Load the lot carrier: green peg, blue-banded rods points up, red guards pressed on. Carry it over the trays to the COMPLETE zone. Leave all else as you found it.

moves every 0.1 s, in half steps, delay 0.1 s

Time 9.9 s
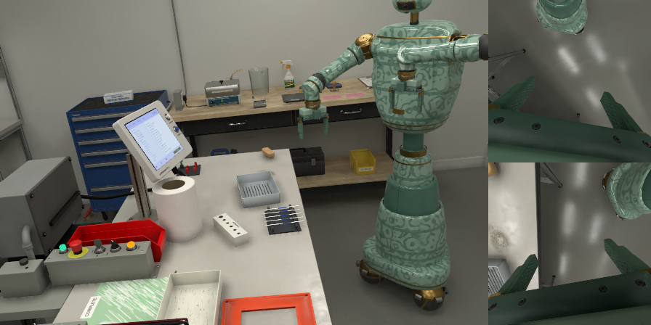C521 R564663705498600498595503533110e581619776 L655635676500600500565500424110e708571629

R502500509505498497500
hold
hold
hold
hold
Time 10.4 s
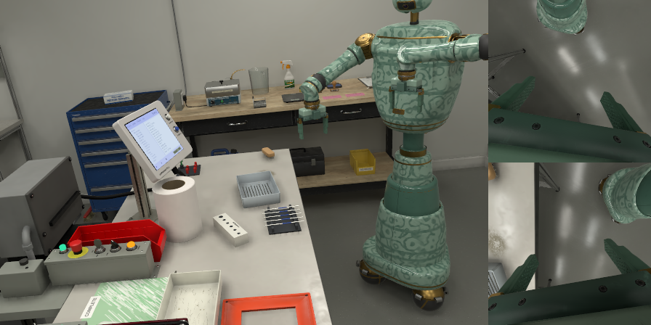C521 R565663706500600500594500534110e581619775 L655635676500600500565500424110e708571629

hold
B502500500
B503500500
B504501501
B505501501
B507500501
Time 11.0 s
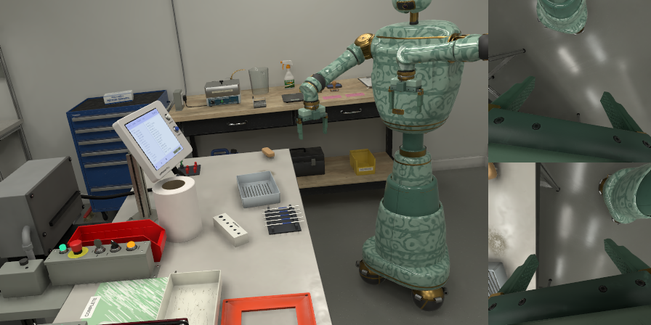C521 R564663705500600500594500534110e580619774 L654635675500600500566500424110e707571627

B508500501
B509501501
B510501501
B512501501
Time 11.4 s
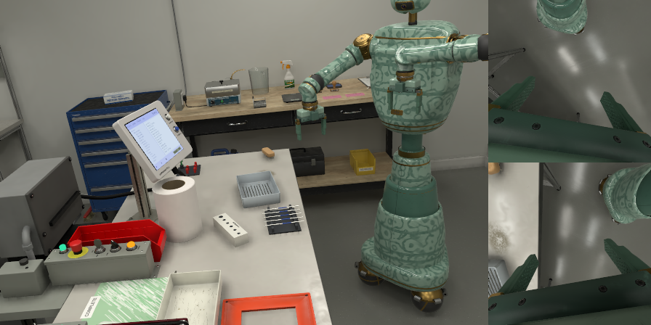C521 R562663703500600500594500534110e578619772 L652635673500600500566500425110e706571626

B513501501
B514502501
B515502501
B516501502
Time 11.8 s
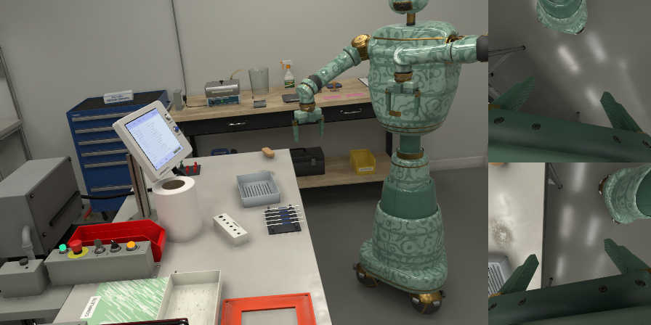C521 R558663699500600500594500535110e574619768 L649635669500600500566500425110e702571622

B516501502
B518502502
B519502502
B520502502
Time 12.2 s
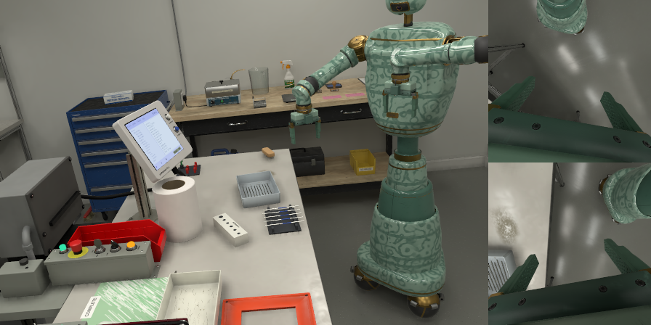C521 R554663693500600500594500535110e569619762 L645635664500600500566500425110e698571617

B521502502
B522502502
B523502502
B523502502
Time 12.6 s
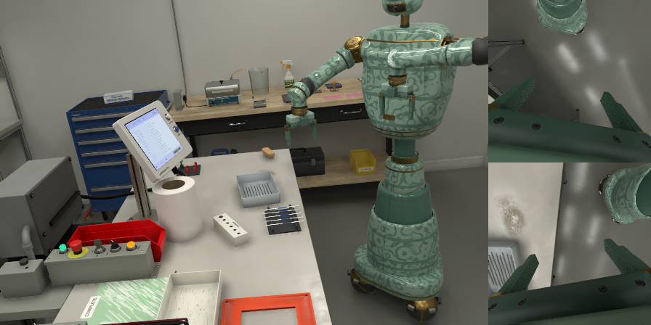C521 R548663685500600500593500536110e563619755 L639635657500600500567500426110e693571610

B524502503
B525503503
B526503503
B526502503
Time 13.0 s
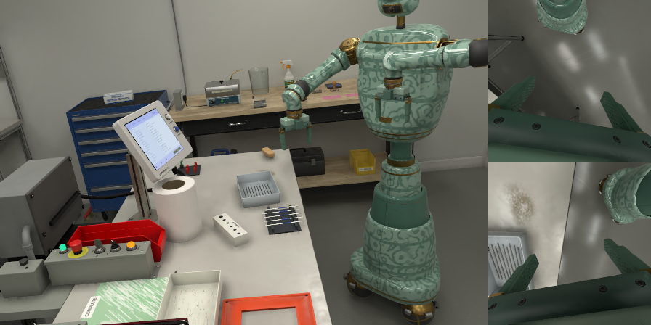C521 R541663677500600500593500536110e556619746 L633635649500600500567500426110e687571603

B527502503
B527503502
B528503502
B528503503
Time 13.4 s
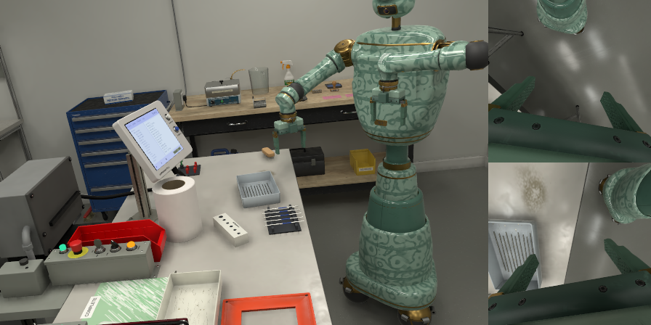C521 R534663668500600500593500537110e548619737 L625635641500600500568500427110e680571595

B529503504
B529503503
B530503503
B530503503
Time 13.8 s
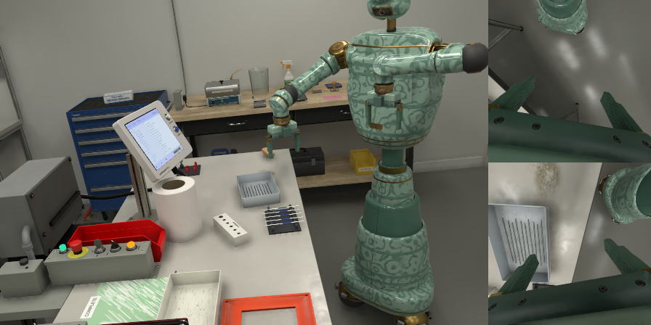C521 R526663657500600500592500538110e540619727 L618635631500600500569500427110e673571586

B530503503
B530503503
B531503503
B530502503
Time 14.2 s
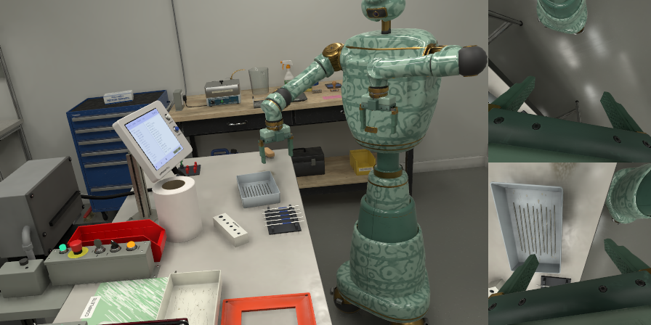C521 R517663645500600500592500539110e529619713 L610635620500600500569500428110e664571574

B530502503
B531503503
B531503503
B530503503
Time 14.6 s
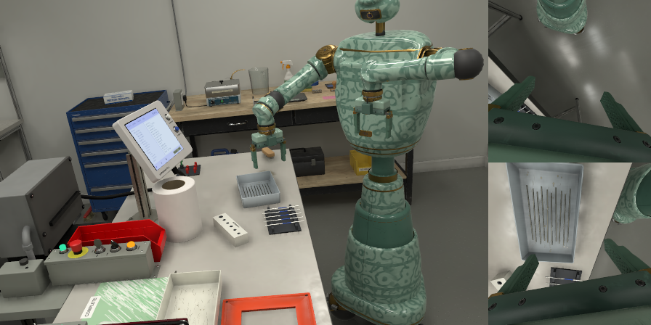C521 R510663636500600500592500540110e523619705 L602635611500600500570500428110e658571567

B530503503
B530503503
B529503504
B529503504
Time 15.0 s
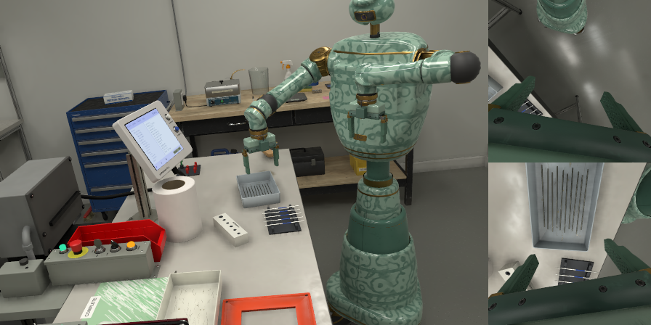C521 R502663625500600500591500540110e514619695 L595635601500600500571500429110e651571557

B529503503
B528503502
B528503503
B527502503
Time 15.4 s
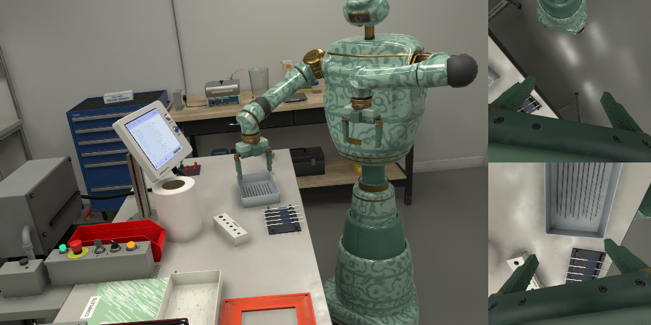C521 R494663613500600500591500541110e504619681 L587635590500600500571500430110e643571545

B527502503
B526503503
B525503502
B525502502
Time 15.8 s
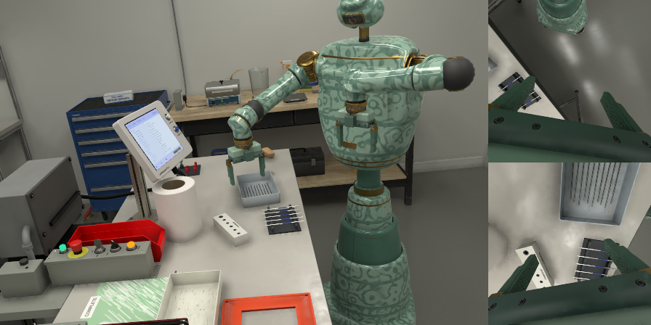C521 R488663604500600500591500542110e499619674 L581635582500600500572500430110e638571539

B524502503
B523502503
B523502502
B522502502
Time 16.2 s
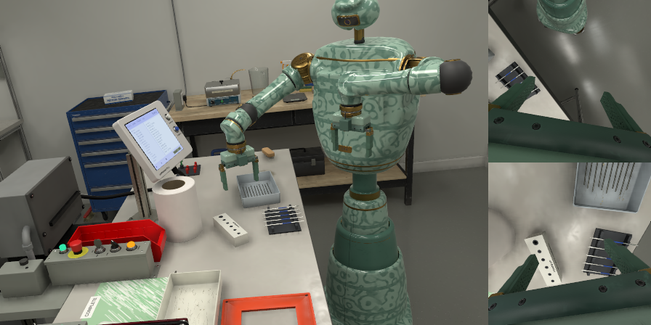C521 R482663595500600500590500543110e492619665 L575635574500600500572500431110e633571531

B521502502
B520502502
B518502502
B517502502
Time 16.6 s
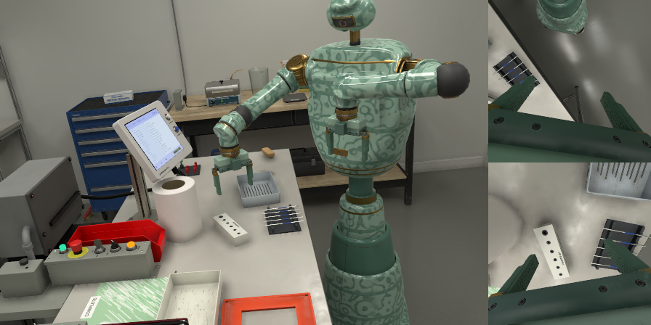C521 R477663587500600500590500543110e487619658 L570635567500600500573500431110e628571524

B517502502
B516501501
B514501501
B513501502
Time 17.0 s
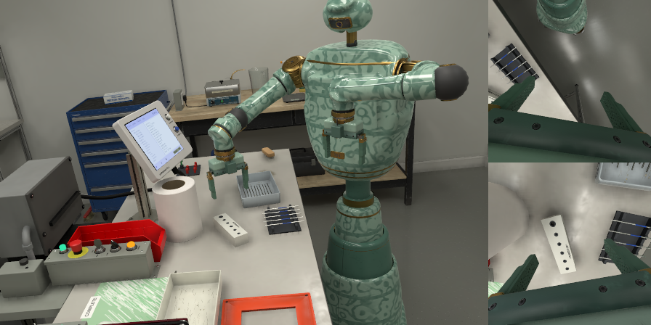C521 R473663581500600500590500544110e482619651 L566635561500600500573500432110e624571519

B512501502
B511501501
B510501501
B509501501
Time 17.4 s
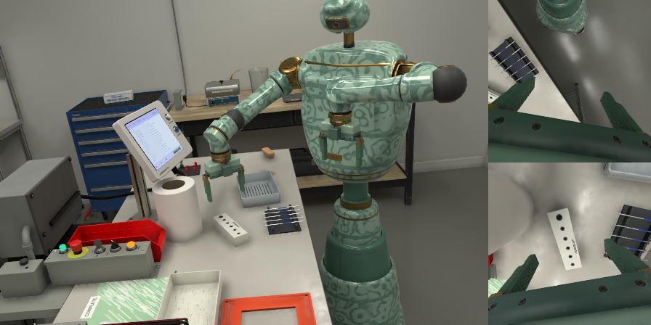C521 R470663576500600500590500544110e478619646 L563635556500600500573500432110e621571514

B508501500
B506501500
B505500501
B504500501
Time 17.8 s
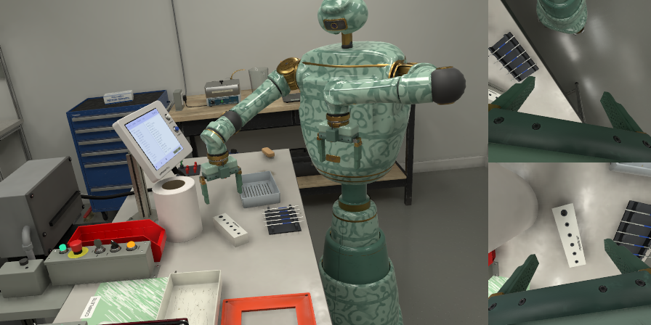C521 R468663573500600500590500544110e477619644 L562635554500600500573500432110e620571512

hold
B501500500
hold
hold
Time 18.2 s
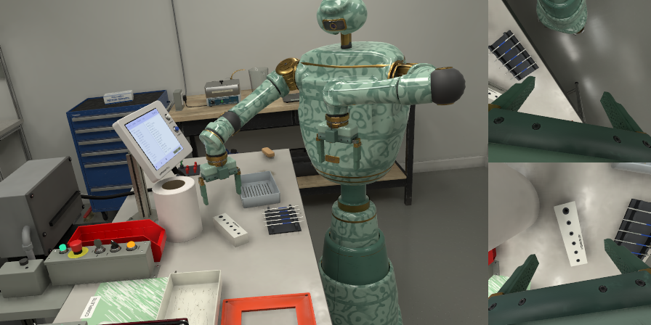C521 R468663572500600500590500544110e476619643 L561635553500600500574500432110e619571511

R500502500500500500478
R505516495
R511536490
R515556487500498500500
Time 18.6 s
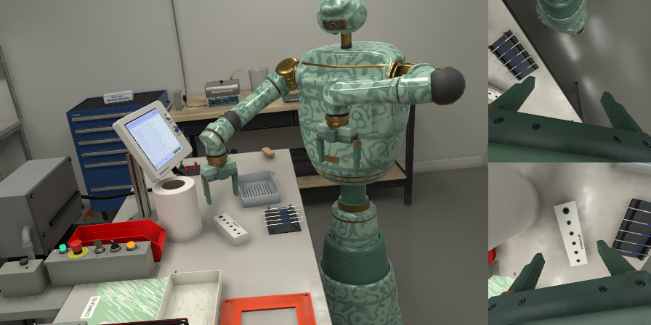C521 R468664572500600500590500544088e477620643 L561635553500600500574500432110e619571511

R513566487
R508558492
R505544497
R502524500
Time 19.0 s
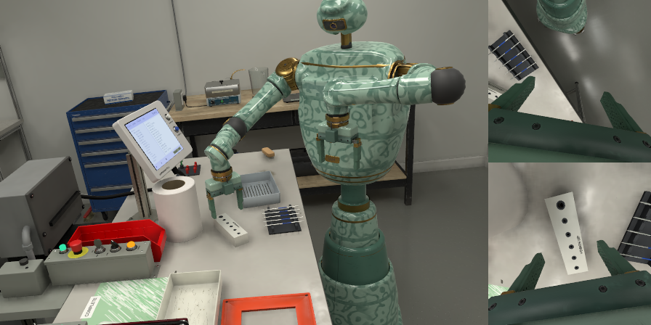C521 R470677569500600501589500545088e481625640 L561635553500600500574500432110e619571511

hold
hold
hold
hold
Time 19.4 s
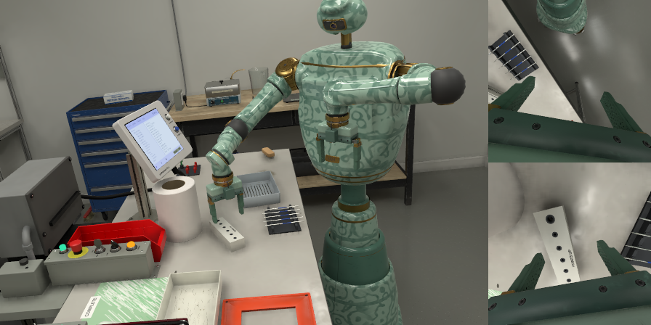C521 R470680569500600500589500545088e482627640 L561635553500600500574500432110e619571511

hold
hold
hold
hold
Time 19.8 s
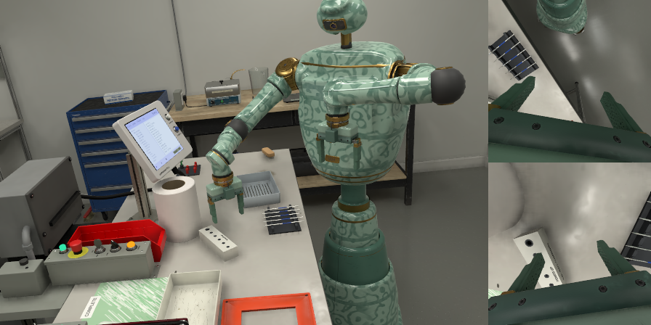C521 R470680569500600500589500545088e482627640 L561635553500600500574500432110e619571511

R495476486502498500500
R488450473504496501500
R480428461505494503500
R480418454507494504500
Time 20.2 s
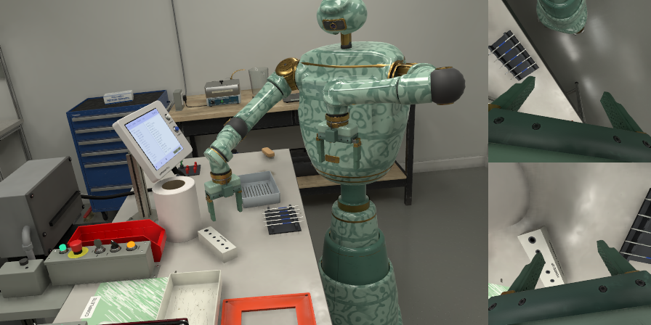C521 R469675567500600502588500547088e482623636 L561635553500600500574500432110e619571511

R478412452507492504500
R478414452507492506500
R480426461507494506500
R484444470
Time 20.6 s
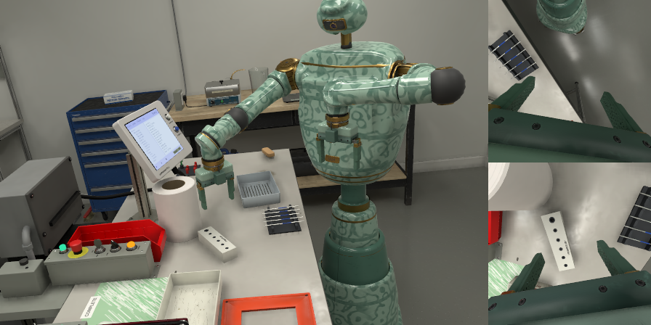C521 R464658557497600507586499551088e484609622 L561635553500600500574500432110e619571511

R492470484501498502500
R497488495
hold
hold
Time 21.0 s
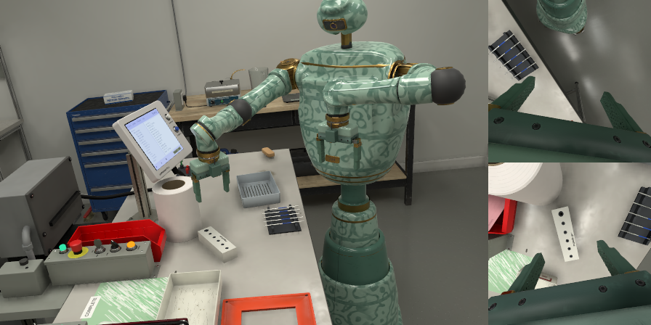C521 R462650552495599509585499553088e488602616 L561635553500600500574500432110e619571511

hold
R502508500e503512497 L500508500e500506500
R500522500e501530496 L500522500e499520498
R500538500e499546498 L500536500e497534495
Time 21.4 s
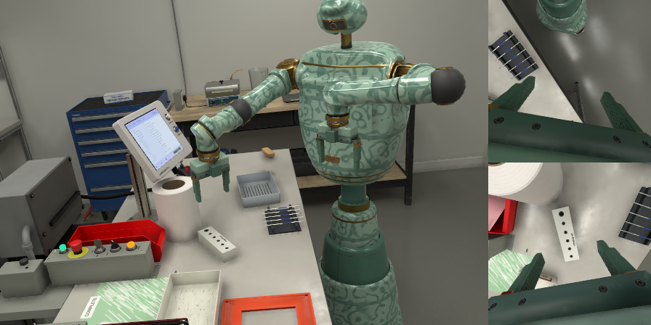C521 R462652552495599509585500553088e488605615 L561636553500600500574500432110e619573511

R500550500e497552497 L500546500e495542495
R500546500e496548499 L500544500e495540495
R500536500e494542499 L501536502e495534495
R502534500500500500500e492542498 L501536502e497534495
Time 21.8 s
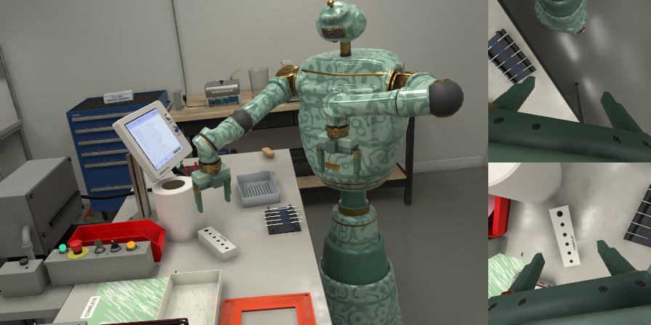C521 R462660552495599509585500553088e487613616 L561644553500600500574500432110e618580510

R502534500e492544500 L500534500e495536495
R500536502e490544500 L500534500e497538495
R500536502e490544500 L500534500e495536495
R500534502e490542500 L502534500e495536495
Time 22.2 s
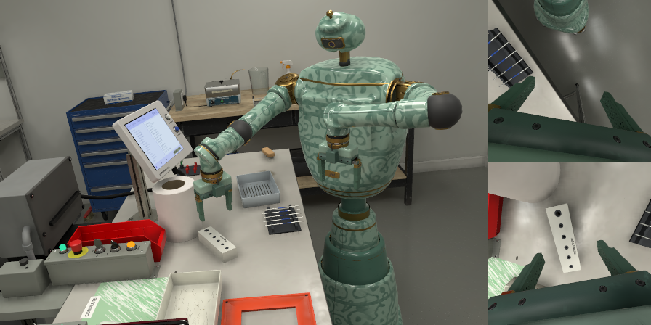C521 R462668552495599509585500553088e486622616 L561652553500600500574500432110e617587509

R500534500e488540499 L502534500e496536493
R500534500e485540501 L500536500e496538493
R502538500e485542503 L500538502e494540492
R500534502e483538504 L501534502e494538492
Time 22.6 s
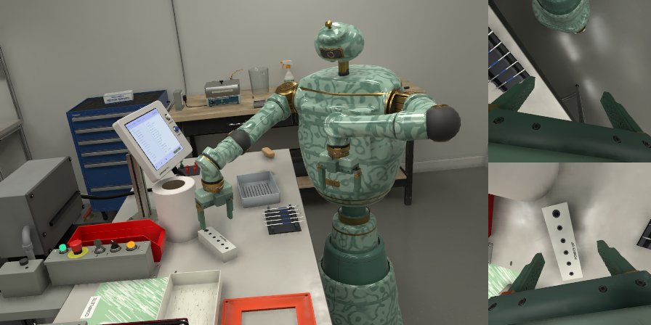C521 R462676552495599509585500553088e483631616 L561660553500600500574500432110e616595508

R500524502e479532503 L501526502e496532493
Re481516504 Le499518496
hold
hold
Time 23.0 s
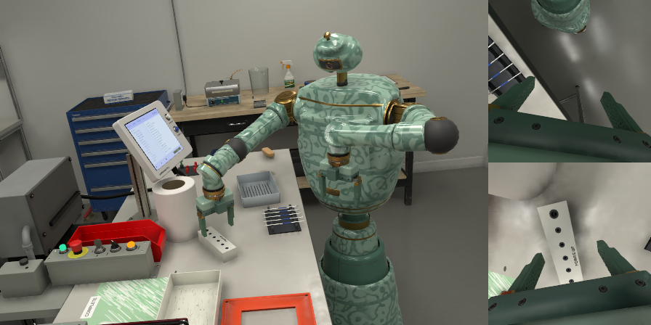C521 R462681552495599509585500553088e479638617 L561665553500600500574500432110e615602507

hold
R502502500
hold
R496516493
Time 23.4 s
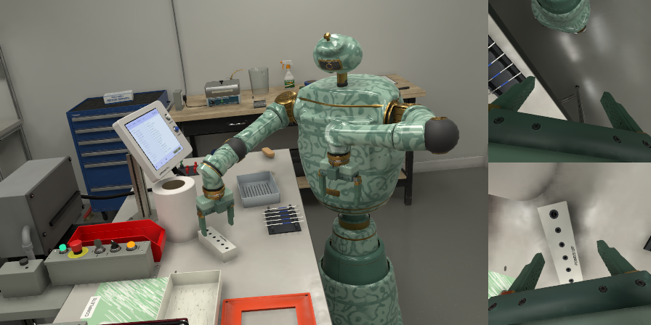C521 R462681552495599509585500553088e479637617 L561665553500600500574500432110e615602507

R491534486
R492548484500502500500
R493554488
R497552495
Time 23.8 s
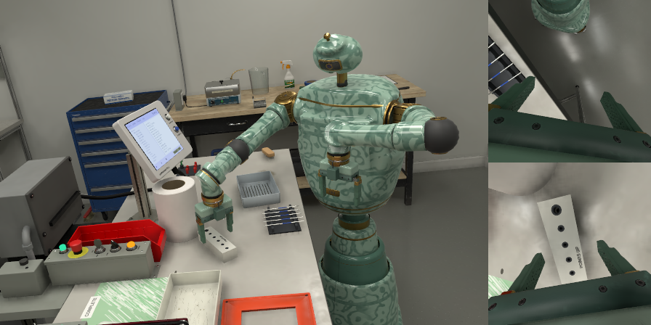C521 R460687550495599510585499552088e482638614 L561665553500600500574500432110e615602507

R500544500
R500528502
hold
hold
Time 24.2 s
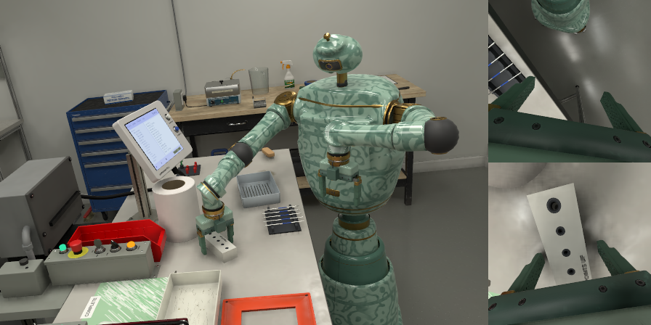C521 R460696549495599510585499552088e484641613 L561665553500600500574500432110e615602507

R500502500500500500460
R500502500500500500460
R502502500500500500460
R503502503500500500460
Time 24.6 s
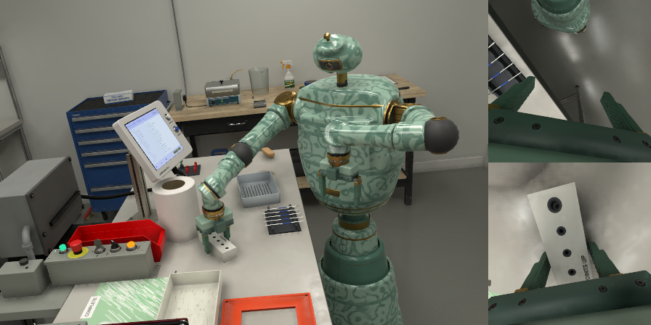C521 R460696549494599509585500552050e484641613 L561665553500600500574500432110e615602507

R501502502500500500490
R501502502500500500490
R501502502500500500490
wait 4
R509472496
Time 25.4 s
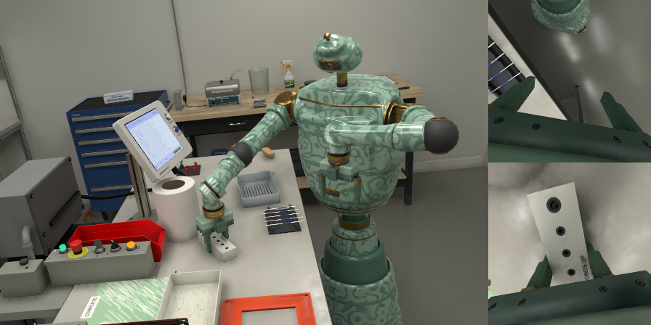C521 R460696549494599509585500552050e484641613 L561665553500600500574500432110e615602507

R520438494
R527402498500506500500
R534390514500512500500
R534414547500516502500e447470551
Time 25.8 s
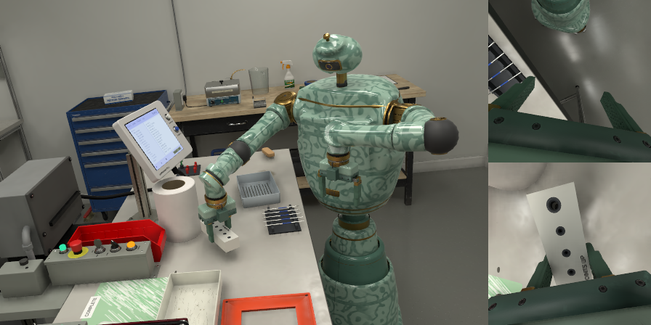C521 R464683549495599509587500549050e483639613 L561665553500600500574500432110e615602507

R532452583500518502500e426476587
R530480608500520498500e426482604
R531488614503520497500
R533492614503520497500
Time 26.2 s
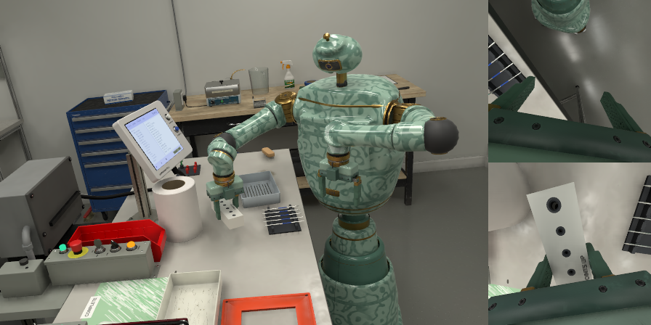C521 R471675567495600509593501537050e470635629 L561665553500600500574500432110e615602507

R533492613502520499500
R529494614502520499500
R525492615502520499500e481490600
R518492615502520499500e488492606
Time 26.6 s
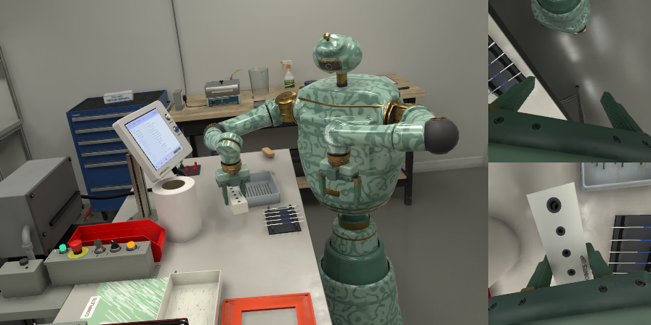C521 R477675590497599510597500523050e461632651 L561665553500600500574500432110e615602507

R512492616500520500500e494486612
R504494616500522500500e501480617
R495494616502522500500e511476622
R485494618502522499500e523472629
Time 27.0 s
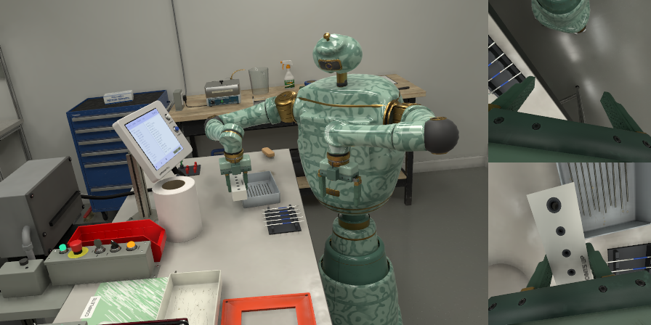C521 R479675615499599510600500508050e460630675 L561665553500600500574500432110e615602507

R477492616502522499500e535464629
R471492614500522500500
R464492611500522500500
R457494607502520500500
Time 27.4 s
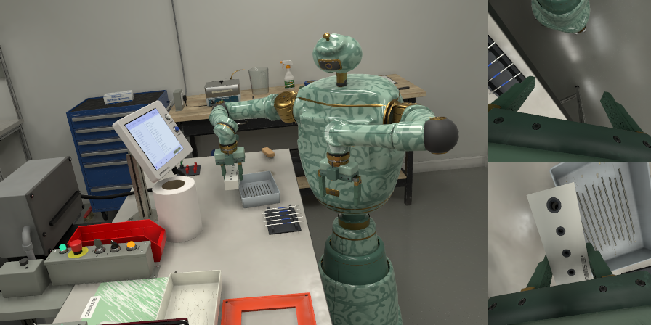C521 R473675641502599510600499490050e471619708 L561665553500600500574500432110e615602507

R451494606502520500500
R449492603502520500500
R447492603502520500500
R448492601500520502500e563460548
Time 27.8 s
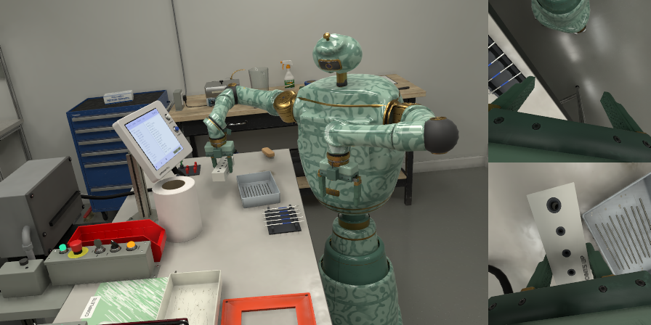C521 R463675660503599510598499478050e481609721 L561665553500600500574500432110e615602507

R448498599500520502500e553476537
R458520583502518500500e532490522
R469546563502512500500
R484564533502506500500
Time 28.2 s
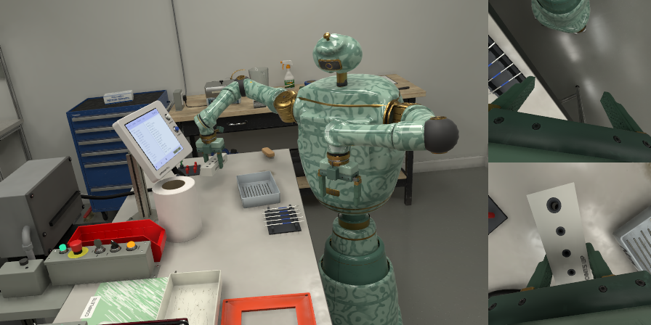C521 R453678679504599510594499465050e492603729 L561665553500600500574500432110e615602507

R495566511
R502554500
R502536499
R503516497
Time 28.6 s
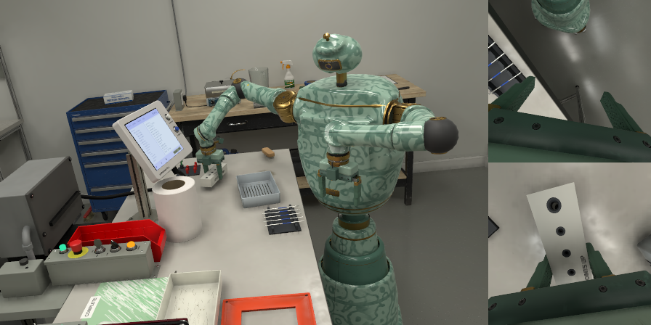C521 R451693683504599510593500464050e489605727 L561665553500600500574500432110e615602507

hold
hold
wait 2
R504494499
hold
